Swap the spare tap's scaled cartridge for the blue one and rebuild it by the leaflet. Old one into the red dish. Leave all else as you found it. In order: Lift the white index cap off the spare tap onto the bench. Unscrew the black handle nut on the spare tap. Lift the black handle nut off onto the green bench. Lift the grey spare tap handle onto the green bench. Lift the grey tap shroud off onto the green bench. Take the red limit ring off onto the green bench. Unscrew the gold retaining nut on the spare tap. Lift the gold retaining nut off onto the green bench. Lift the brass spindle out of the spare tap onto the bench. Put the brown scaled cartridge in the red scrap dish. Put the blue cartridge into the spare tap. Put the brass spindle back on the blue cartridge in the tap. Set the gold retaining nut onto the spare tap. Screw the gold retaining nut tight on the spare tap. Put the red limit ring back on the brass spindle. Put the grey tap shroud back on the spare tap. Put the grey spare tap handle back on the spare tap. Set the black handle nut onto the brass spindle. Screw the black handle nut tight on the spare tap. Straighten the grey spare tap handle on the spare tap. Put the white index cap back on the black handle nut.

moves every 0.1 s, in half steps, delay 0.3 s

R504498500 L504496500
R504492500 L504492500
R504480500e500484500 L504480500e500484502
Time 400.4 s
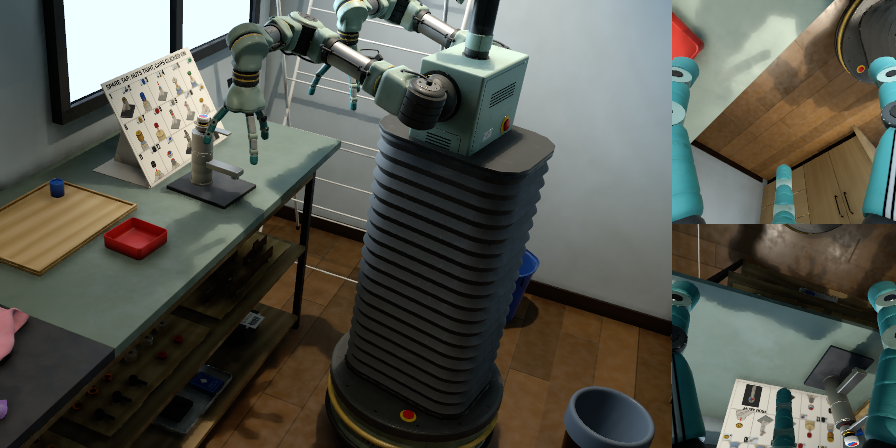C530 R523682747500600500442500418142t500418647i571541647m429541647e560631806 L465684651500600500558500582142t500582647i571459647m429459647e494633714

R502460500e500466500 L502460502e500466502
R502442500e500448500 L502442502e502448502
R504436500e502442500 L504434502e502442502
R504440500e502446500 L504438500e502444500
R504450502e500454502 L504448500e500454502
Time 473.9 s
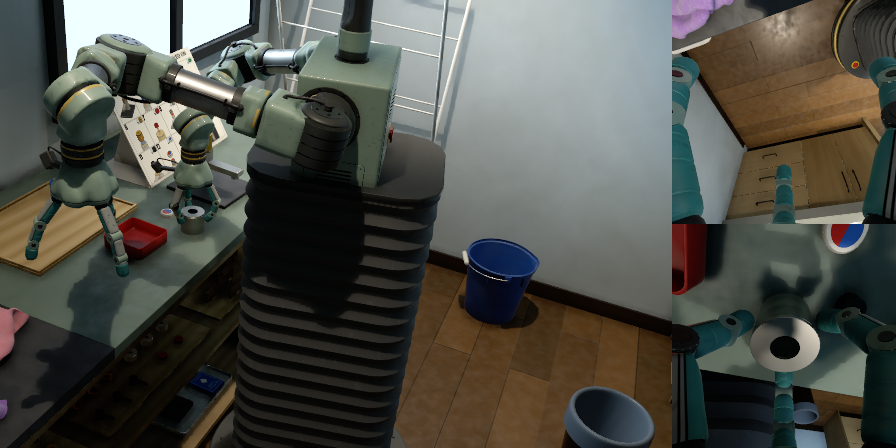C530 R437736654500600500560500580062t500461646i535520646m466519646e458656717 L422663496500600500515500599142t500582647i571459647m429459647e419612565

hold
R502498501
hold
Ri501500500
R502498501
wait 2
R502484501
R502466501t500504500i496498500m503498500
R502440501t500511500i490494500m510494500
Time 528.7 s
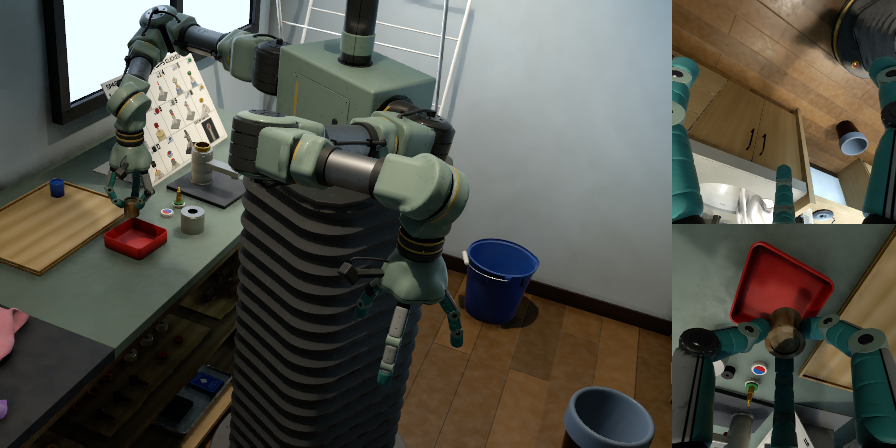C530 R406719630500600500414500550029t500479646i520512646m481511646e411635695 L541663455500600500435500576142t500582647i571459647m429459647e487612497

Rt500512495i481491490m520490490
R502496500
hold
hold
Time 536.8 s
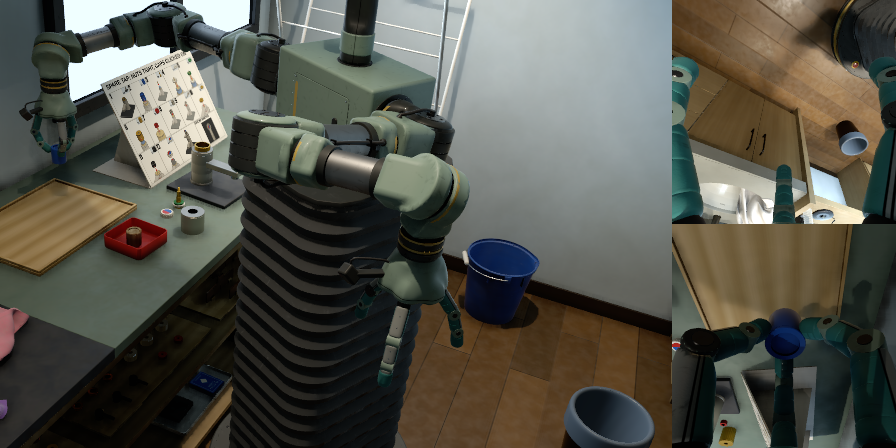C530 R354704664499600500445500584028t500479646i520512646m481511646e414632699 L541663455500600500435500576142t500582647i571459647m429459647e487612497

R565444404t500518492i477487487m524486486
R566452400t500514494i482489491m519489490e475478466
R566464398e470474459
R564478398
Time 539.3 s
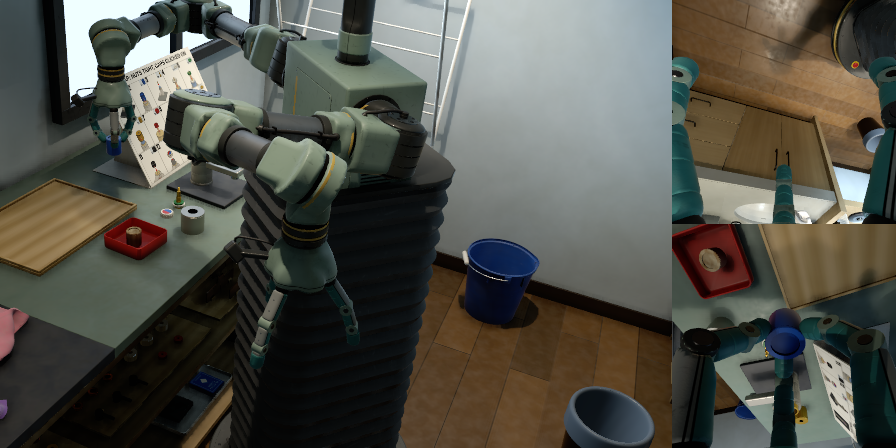C530 R391692661500600500470500595029t500479646i520512646m480511646e430627715 L499663456500600500458500591142t500582647i571459647m429459647e462612510

B500499416
B500499418
B500500423
B500500429
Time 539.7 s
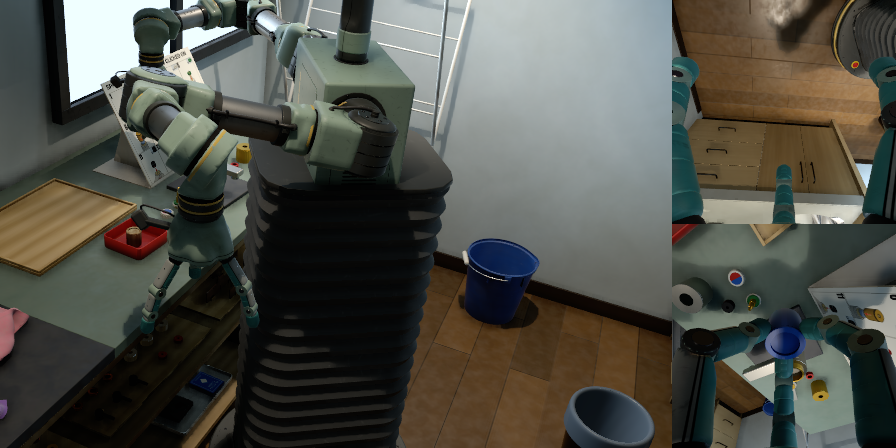C530 R405692688500600500490500600029t500479646i520512646m480511646e458627734 L469663465500600500477500597142t500582647i571459647m429459647e441612528

B500499437
B500499445
B500500454
B500500465
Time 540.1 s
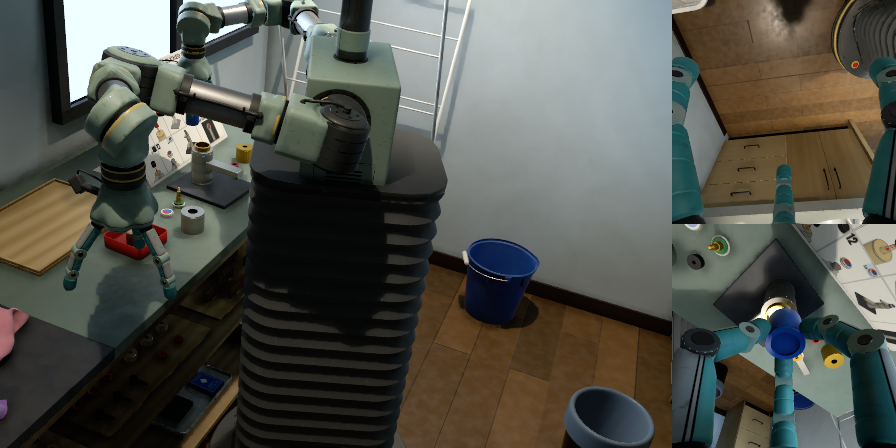C530 R426692713500600500513500599029t500479646i520512646m480511646e488627746 L440662482500600500499500600142t500582647i571459647m429459647e427612549

B500500476
B500500488
hold
hold
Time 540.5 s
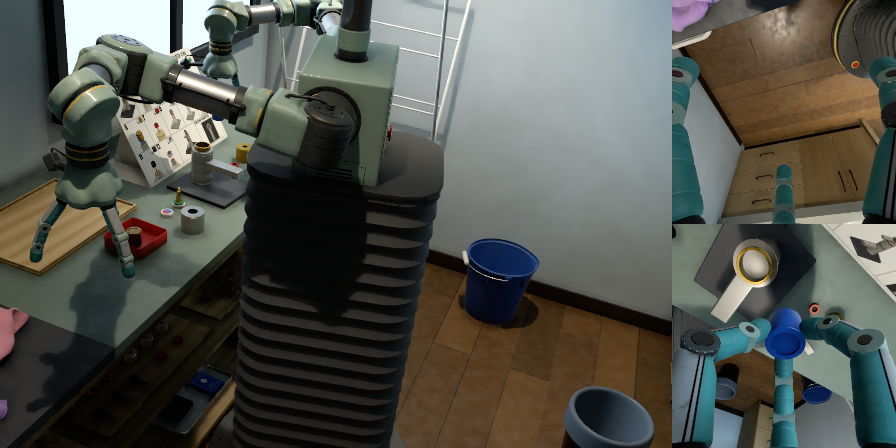C530 R442692726500600500527500596029t500479646i520512646m480511646e507627750 L423663495500600500514500599142t500582647i571459647m429459647e420612563

hold
hold
Ri481489490m520490490
hold
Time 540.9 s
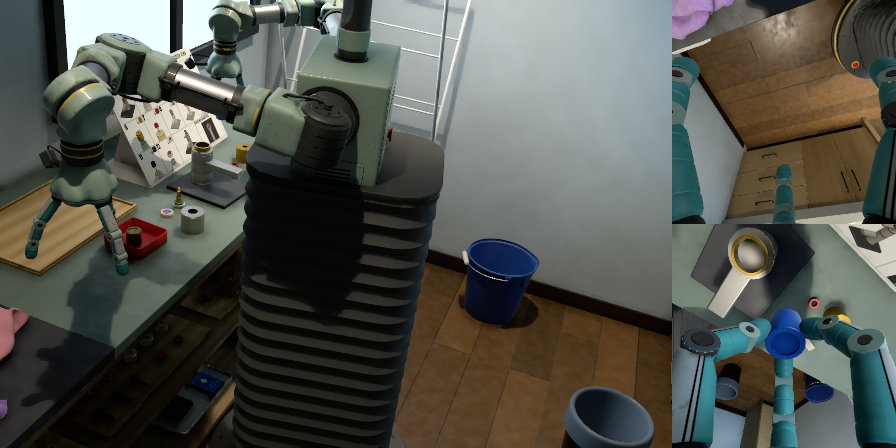C530 R444692727500600500528500596029t500479646i520512646m480511646e510627751 L421663496500600500515500599142t500582647i571459647m429459647e419612565

hold
hold
R500482496
R498470492
R483472477
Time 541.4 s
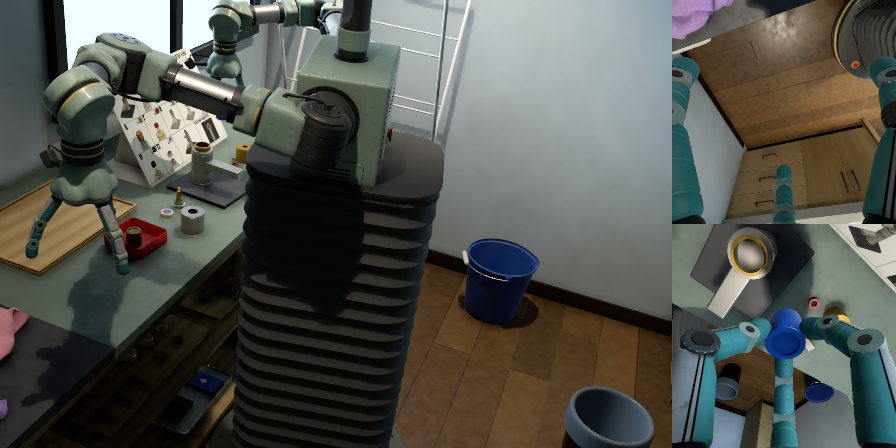C530 R444692727500600500528500596029t500479646i520512646m481511646e510627751 L421663497500600500515500599142t500582647i571459647m429459647e419612565

R471492458
R459522442
R455546437
R462558446
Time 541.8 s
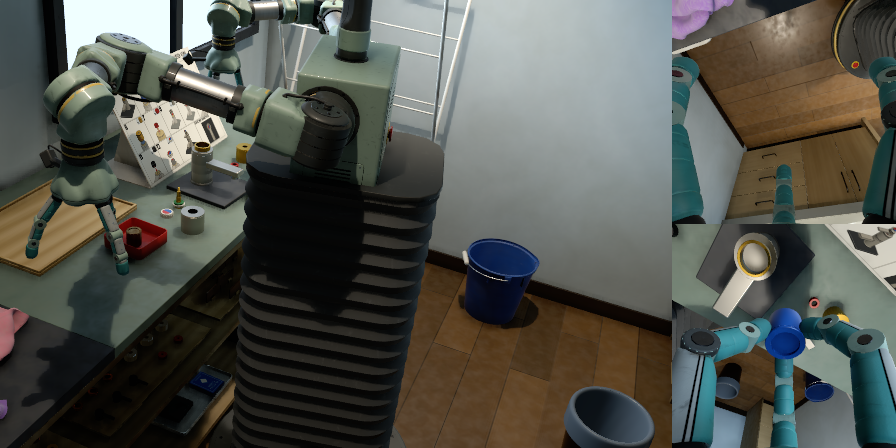C530 R442688725500600500528500596029t500479646i520512646m481511646e509625750 L422662497500600500515500599142t500582647i571459647m429459647e419612565

R472560461t500515493i480489489m521490489
R488548477t500517492i477487487m524488487
R495536488t500519491i475486485m526487485
R501518494t500520490i474485484m527486484
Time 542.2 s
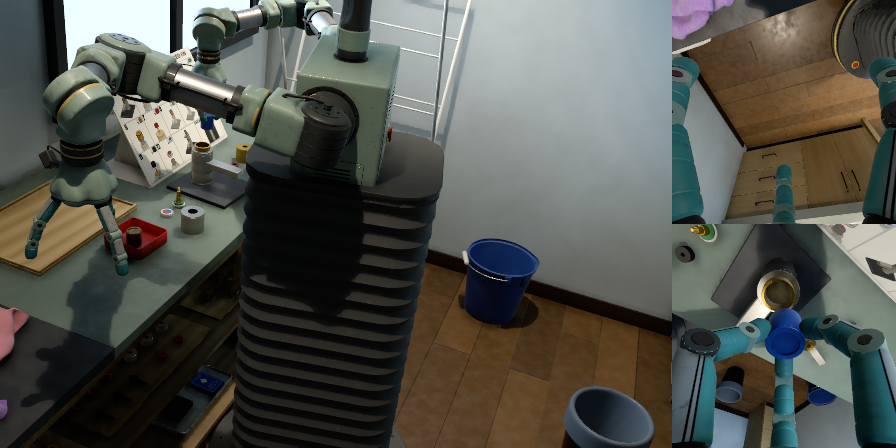C530 R435697715500600500528500596029t500479646i520512646m481511646e498626748 L421663496500600500515500599142t500582647i571459647m429459647e419612565

R502508497t500514493i480489489m520490489
Rt500514494i481489490m520491490
hold
hold
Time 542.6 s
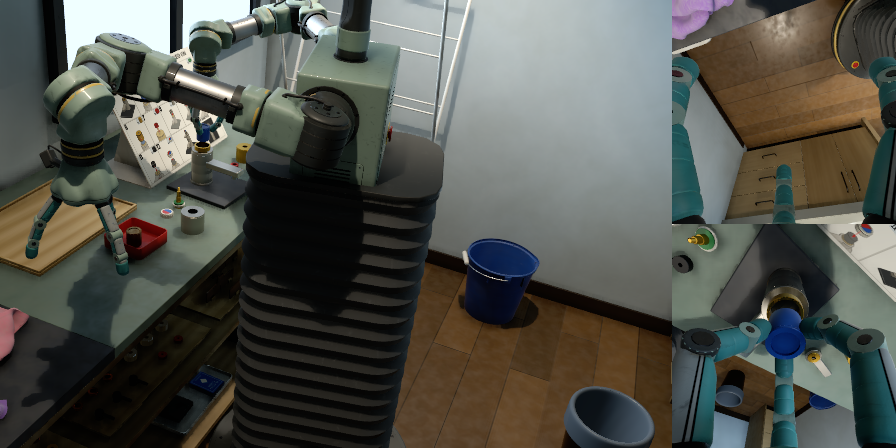C530 R433703713500600500528500596028t500479646i520512646m481511646e494629747 L421663497500600500515500599142t500582647i571459647m429459647e419612565

hold
hold
R504496500
hold
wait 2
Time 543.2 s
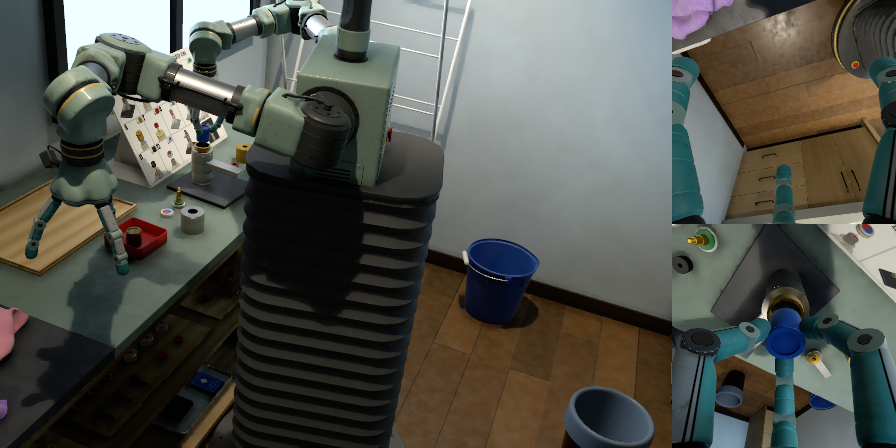C530 R433703713500600500528500596029t500479646i520512646m481511646e494630747 L421663496500600500515500599142t500582647i571459647m429459647e419612565

R499504497i480490489m519490490
R497514498
R497520498
R499516497
R499508497
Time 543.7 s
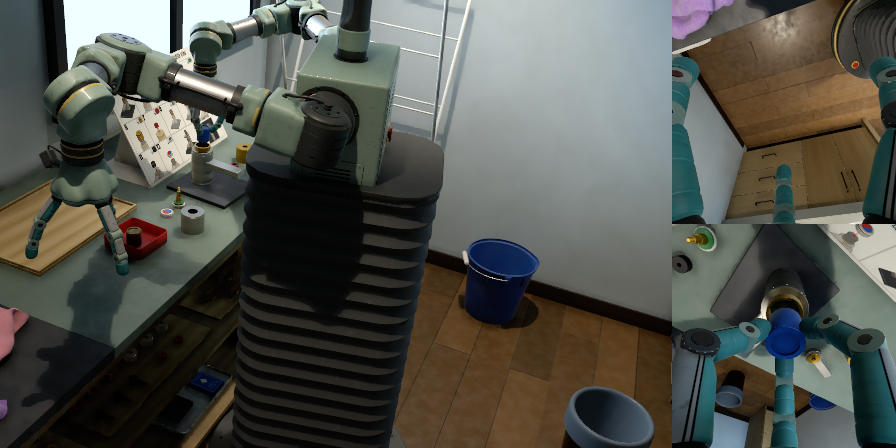C530 R433704713500600500528500596029t500479646i520512646m481511646e494630747 L421663496500600500515500599142t500582647i571459647m429459647e419612565

R502502497
hold
hold
R503506499
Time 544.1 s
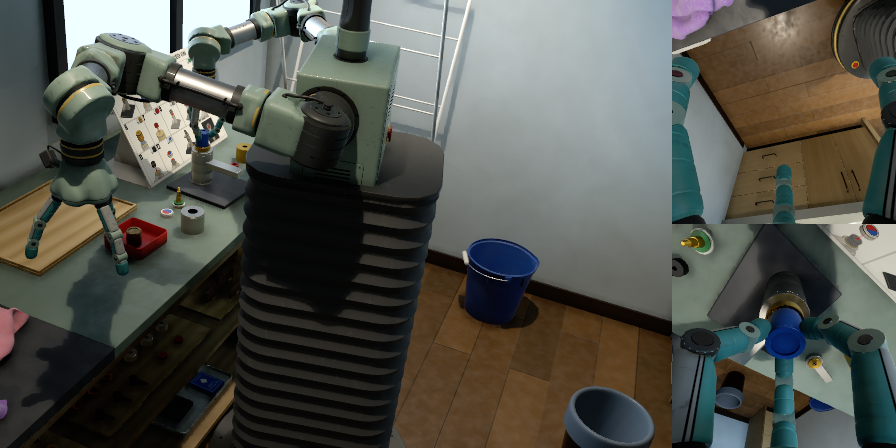C530 R433707713500600500528500596029t500479646i520512646m481511646e493631746 L421663497500600500515500599142t500582647i571459647m429459647e419612565

R501516498
R501522498
R501518498t500510496i485492493m515493493
Rt500504499i495497498m505498498
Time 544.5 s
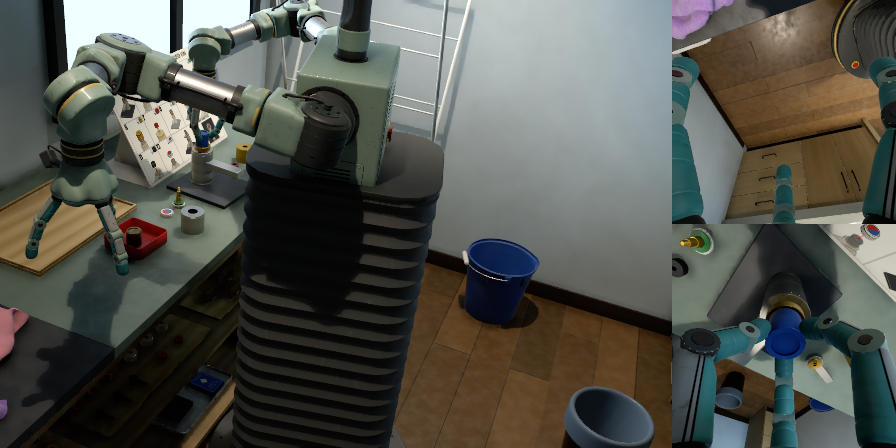C530 R433708713500600500528500596029t500479646i520512646m481511646e493631746 L421663496500600500515500599142t500582647i571459647m429459647e419612565

R503502499500502500500t500499500i501500500m499500500
Rt500498500i502501500m499501500
R501498498500500500500t500497500i502501500m498501500
R501496498t500496500i503502500m497502500
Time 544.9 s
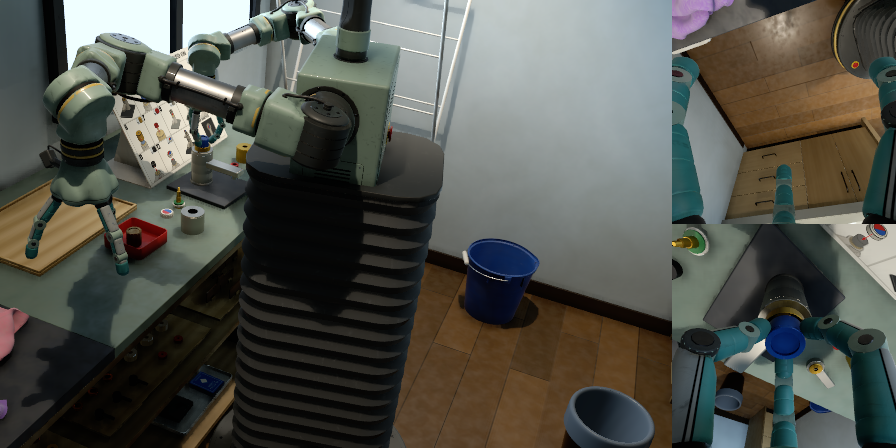C530 R433711713500600500528500596030t500478647i521513646m480512646e492633746 L421663497500600500515500599142t500582647i571459647m429459647e419612565

Rt500491500i507504500m493504500
Ri505503500
hold
Ri501500500
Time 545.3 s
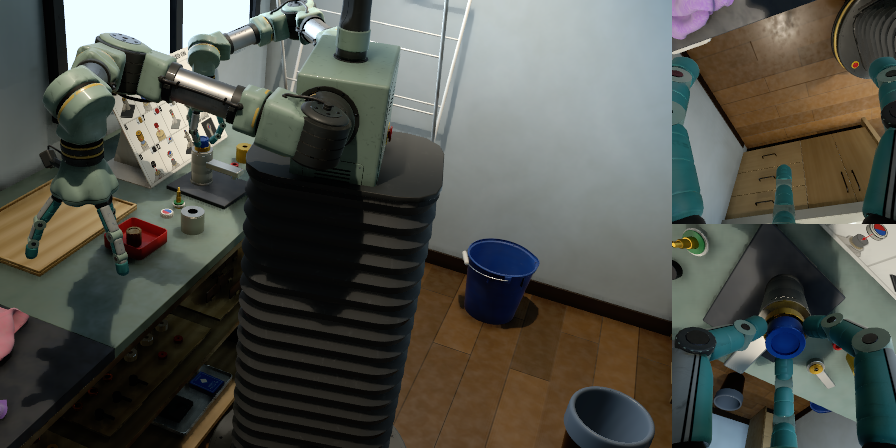C530 R433711713500600500528500596038t500474647i524514646m477513647e492633746 L421663496500600500515500599142t500582647i571459647m429459647e419612565

R504494498
R502482497
R500466496t500504500i497498500m504498500
R496450484t500508500i493496500m507496500
R492444466t500506498i493496498m508496498
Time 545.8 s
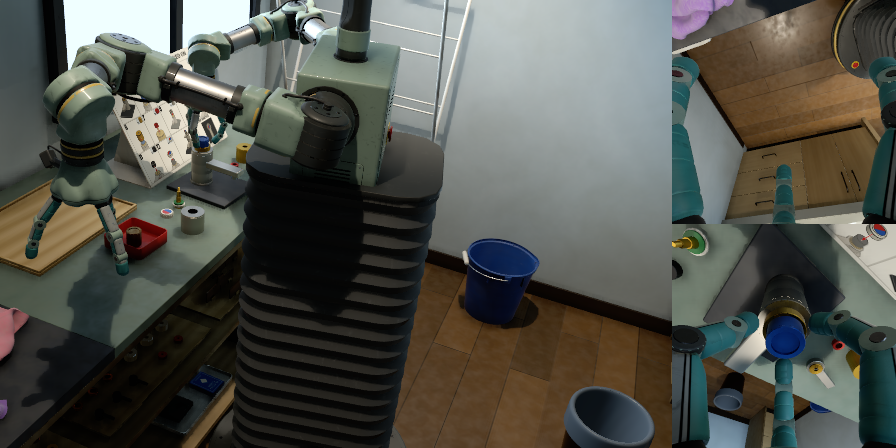C530 R433711713500600500528500596050t500467647i528516646m471516647e492633746 L421663496500600500515500599142t500582647i571459647m429459647e419612565

R484450435t500503500i498499500m502499500
R477466408t500504500i497498500m504498500
R470492388t500503501i498499501e411496458
R467520384t500503500e404506450
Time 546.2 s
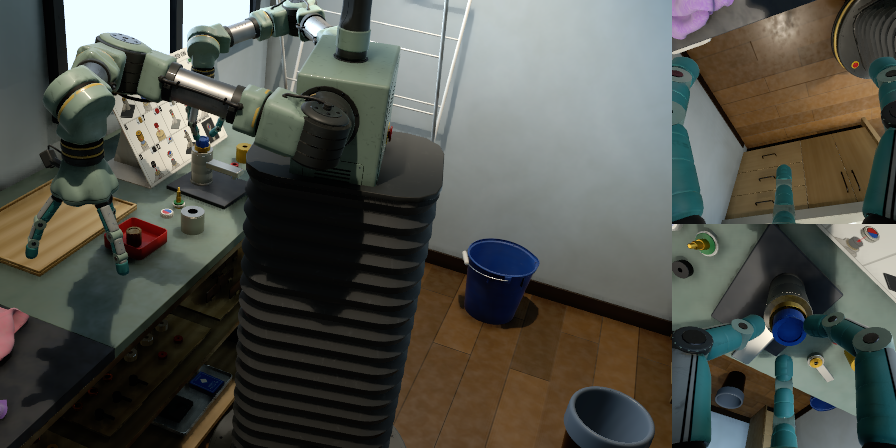C530 R432704711500600500528500596037t500474646i523513646m477513646e492630746 L421663497500600500515500599142t500582647i571459647m429459647e419612565

R468550394t500507498i492495497m509495497e408524447
R476574413t500501500i499499500m501500500e421544448
R486584439t500506498i492495497m508495497e443554458
R493580464t500497501i502501501m497502501e464552470
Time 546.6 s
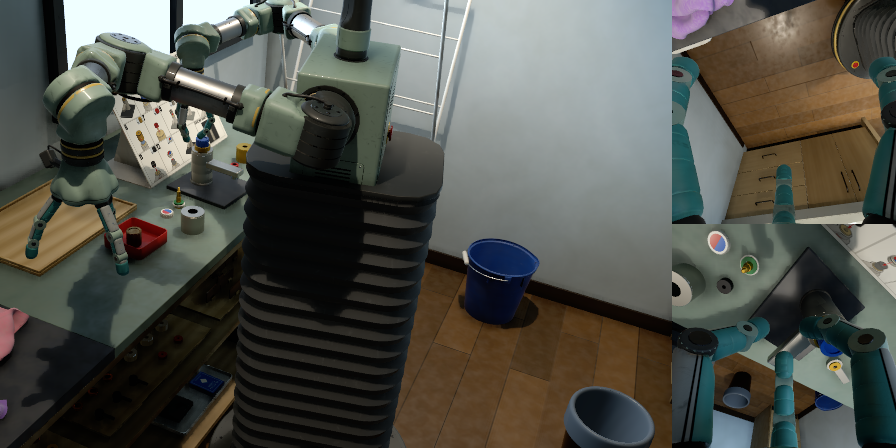C530 R427702694500600500528500596030t500477646i520512646m480511646e478629740 L421662496500600500515500599142t500582647i571459647m429459647e419612565

R498566483i503502501e482544483
R500550493i504503502m495503502
R499526497
R501510498
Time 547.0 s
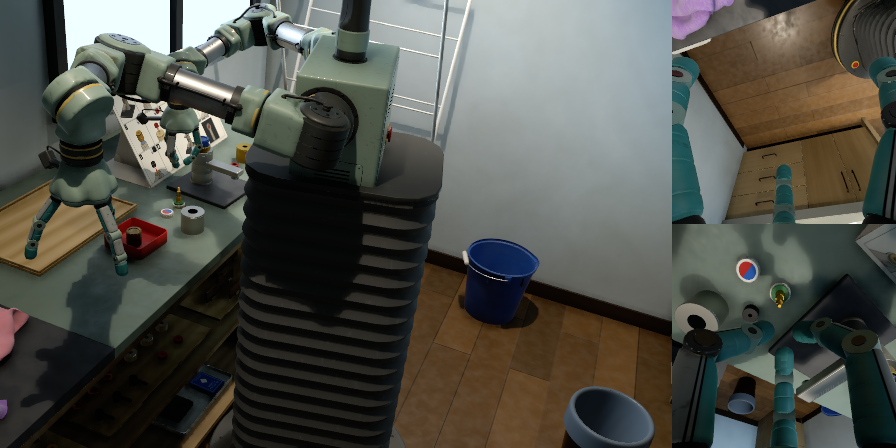C530 R423716681501600500528500596018t500482645i515508645m486508645e467636732 L421663496500600500515500599142t500582647i571459647m429459647e419612565

hold
hold
R503496499
R503500499
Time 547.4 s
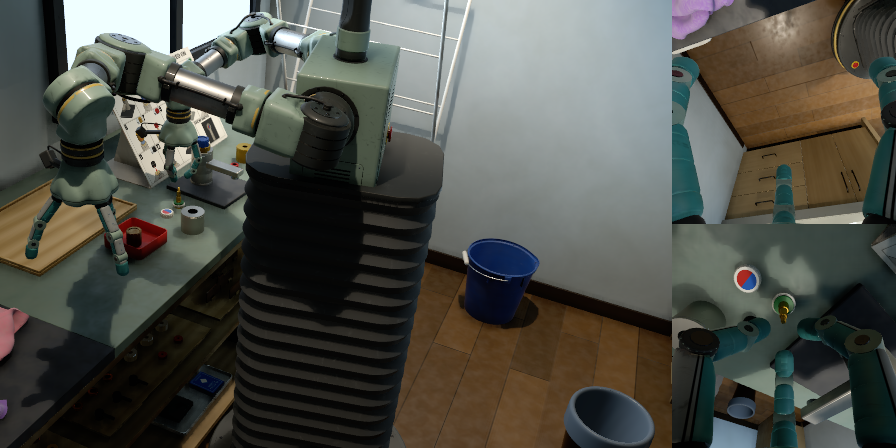C530 R423723680500600500528500596028t500478646i519511646m481511646e466641731 L421663496500600500515500599142t500582647i571459647m429459647e419612565

R503514499
R503534499
R503558499
R500572500
R500568500
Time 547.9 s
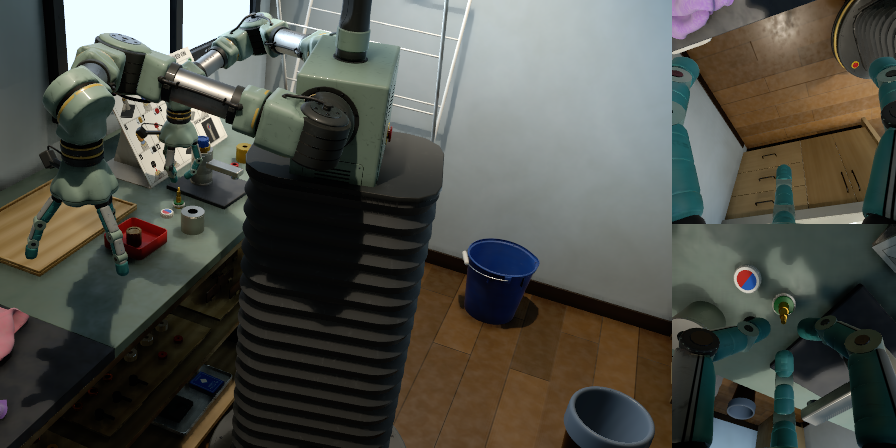C530 R423723680500600500528500596028t500478646i519511646m481511646e467641731 L421663496500600500515500599142t500582647i571459647m429459647e419612565

R500552500t500504500i497498500m503498500
R503528499501500503500i496497500m504497500
Rt500505500
Rt500505500i496497500m504497500
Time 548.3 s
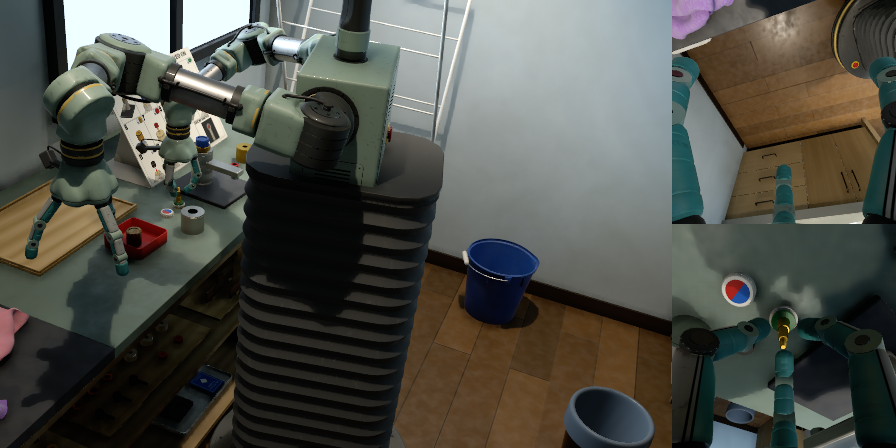C530 R423735681501600500528500596028t500478646i519511646m481511646e466648729 L421663496500600500515500599142t500582647i571459647m429459647e419612565

R503498499t500505500i496498500m504498500
Rt500505500i496498500m504498500
Rt500505500i496498500m505498500
Rt500501500i496497500m501500500
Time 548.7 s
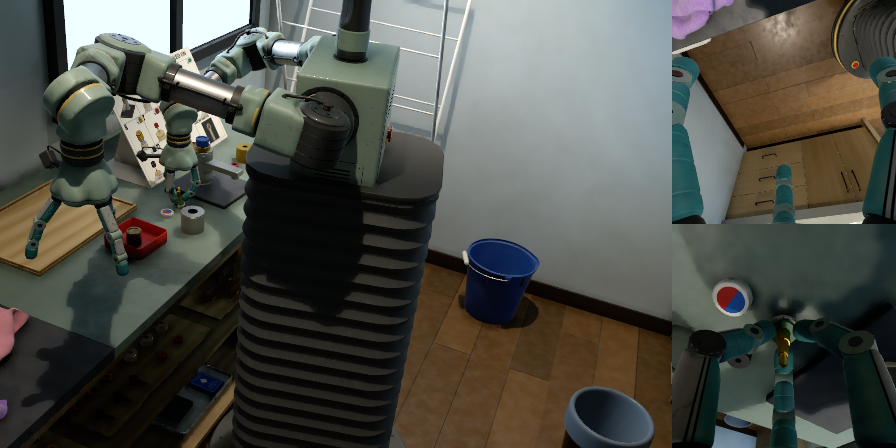C530 R423739680500600500528500596019t500483646i515509646m485509647e466651728 L421663496500600500515500599142t500582647i571459647m429459647e419612565

Rt500499500i498499500
Rt500506497i493496496m509494495
Rt500512494i487493491m515491491
Rt500513494i486492491m516491491
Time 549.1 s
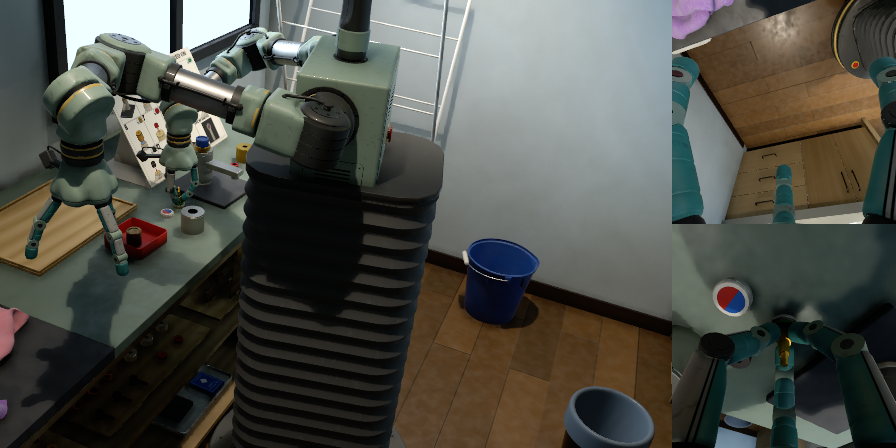C530 R423739680500600500528500596011t500487647i511506647m488508648e466651728 L421663496500600500515500599142t500582647i571459647m429459647e419612565

R501488498m515491491
R503474499
R503452502t500511494i487493492
R506432506
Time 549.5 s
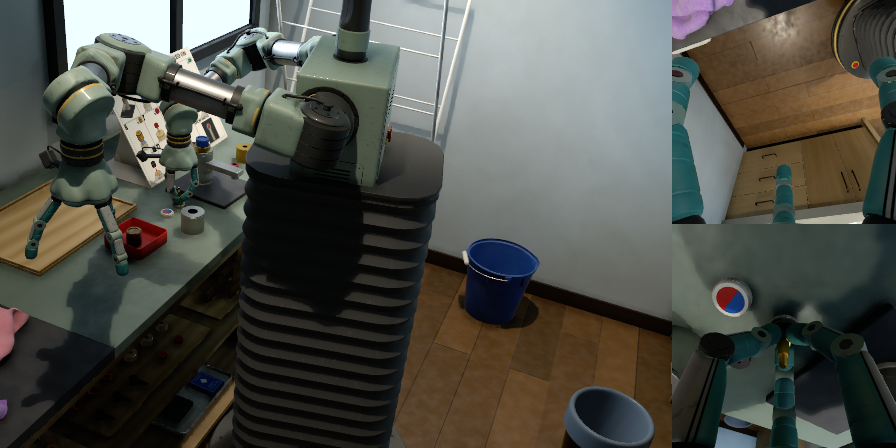C530 R423739681500600500528500596008t500489646i510505646m489507647e466651728 L421663496500600500515500599142t500582647i571459647m429459647e419612565

R508412514i486492491m516490490
R510396527t500513493i484491490m518488489
R513386542t500515492i482490488m519487487
R517386556m520487486
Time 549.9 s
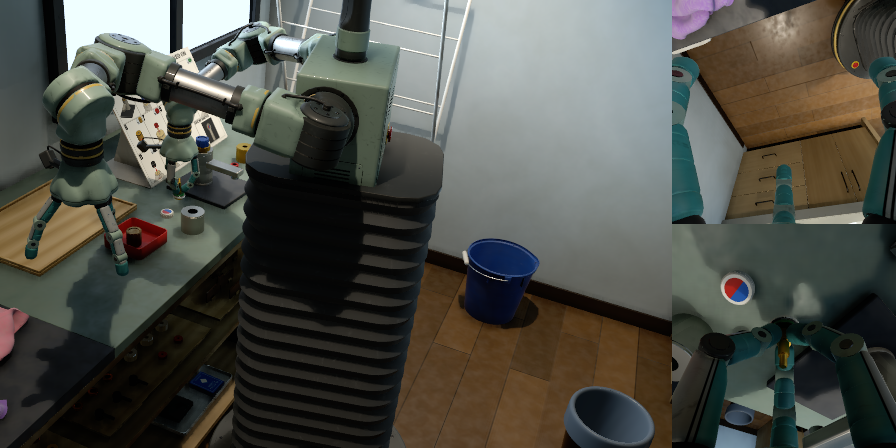C530 R423731681499600500528500596007t500489646i510505646m489507647e466647730 L421663496500600500515500599142t500582647i571459647m429459647e419612565

R523394568
R526402579
R528414588
R531428591
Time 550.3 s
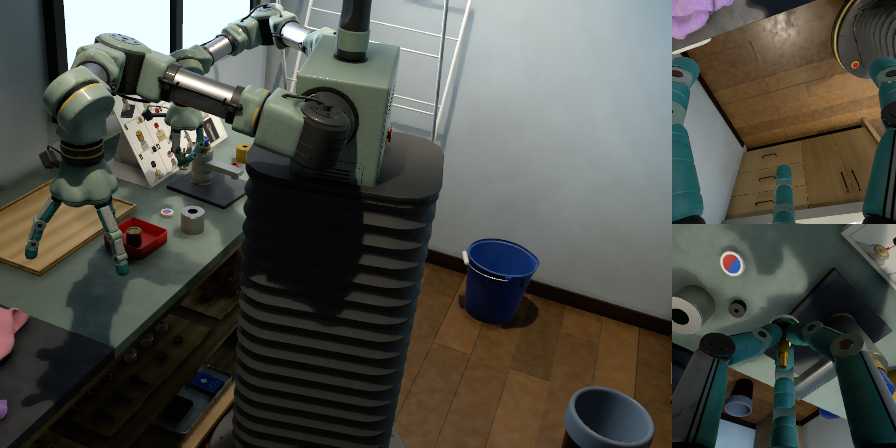C530 R425712689499600500528500596007t500489646i509505646m489507647e473636736 L421663496500600500515500599142t500582647i571459647m429459647e419612565

R529454586
R524482574
R518506554
R510520531
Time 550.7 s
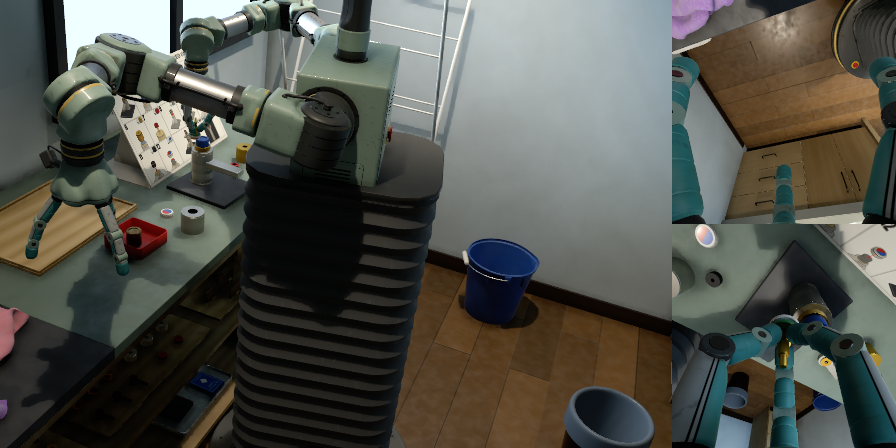C530 R430697704499600500528500596007t500489646i510505646m489507647e486627744 L421663496500600500515500599142t500582647i571459647m429459647e419612565

R505520512
R502512501
hold
hold
